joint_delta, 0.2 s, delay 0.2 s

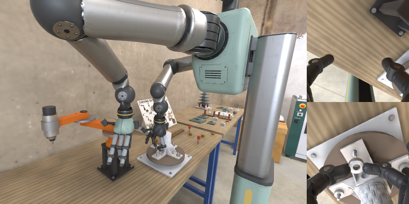R joints 79 -16 -120 95 -67 -16 -138, 308 108 103, 7 -3 -100, 94 -34 8, 16, tips 0 -19 129, 23 78 145, 0 14 131, -23 78 145. L joints 93 74 -125 135 -66 -21 -92, 304 330 180, 0 0 -100, 52 -85 0, 74, tips 0 47 145, 23 -101 131, 0 -45 146, -23 -101 131. Torso joints 881. Base. Camera -127 688 496, 62 -76 -19, -77 -64 4

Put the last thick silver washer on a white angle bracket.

R473505493479508478475485t500509495i500500500m500485492r500500500 L499500499499501500499501t500500500i500497497m500501500r500498498 B500500500
